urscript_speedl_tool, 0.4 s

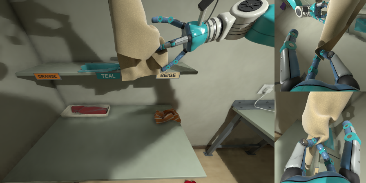R 74 37 333, -94 31 11, 14 7 99, 0, tips 0 -16 125, 75 0 122, 0 -8 116, -75 0 122. L -59 -182 287, 70 47 54, -38 88 -29, 0, tips 0 4 125, 75 0 122, 0 -5 127, -75 0 122. Base. Head 3 32. Camera 1295, 0 53 85, 100 0 0

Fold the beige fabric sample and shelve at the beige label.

speedl(in_tool([0.085, 0.017, -0.129, -0.05, -0.33, 0.02]), a=5) # right
rq_move(255) # right
set_thumb([0.000, 0.000, 0.000]) # right
set_index([0.000, 0.000, 0.000]) # right
set_middle([0.000, 0.000, 0.000]) # right
set_ring([0.000, 0.000, 0.000]) # right
speedl(in_tool([0.020, -0.003, -0.023, 0.00, 0.00, 0.00]), a=5) # left
rq_move(255) # left
set_thumb([0.000, 0.000, 0.000]) # left
set_index([0.000, 0.000, 0.000]) # left
set_middle([0.000, 0.000, 0.000]) # left
set_ring([0.000, 0.000, 0.000]) # left
set_base([0.000, 0.000, 0.000])
set_head([0.00, 0.00])
